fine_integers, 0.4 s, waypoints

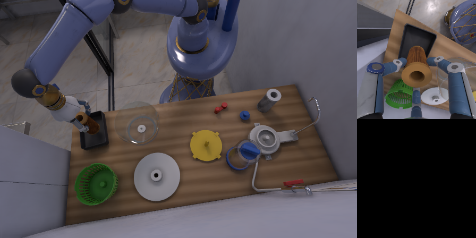R 572 -324 136, 0 0 -100, -30 95 0, 49, tips 0 -32 145, 29 16 145, -29 16 146. Base. Camera 734 111 772, -36 -11 -93, -23 97 -3
57151,-32408,13593,-4801,31041,-1,4897,0,-3151,14542,2851,1616,14545,-2885,1636,14573,0,0,0

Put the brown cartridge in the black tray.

57214,-32701,9942,-4812,31007,27,3490,0,-1493,13916,490,537,13546,-490,390,13473,5,-5,-1
